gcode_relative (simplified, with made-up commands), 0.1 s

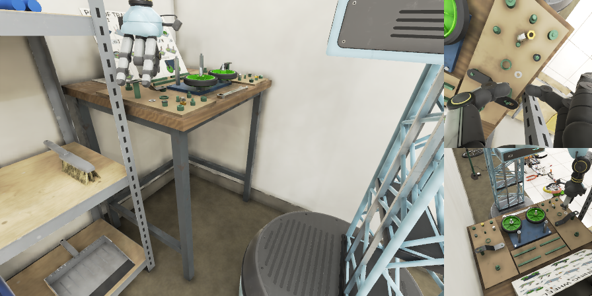R 645 109 883, -1 0 -100, -45 89 0, 27, tips 0 -26 157, 30 122 159, 0 24 160, -30 124 157. Base. Camera 146 586 1012, 40 -78 -49, -88 -48 3

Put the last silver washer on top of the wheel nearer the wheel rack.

G91 G1 X0.5 Y1.1 Z-10.3
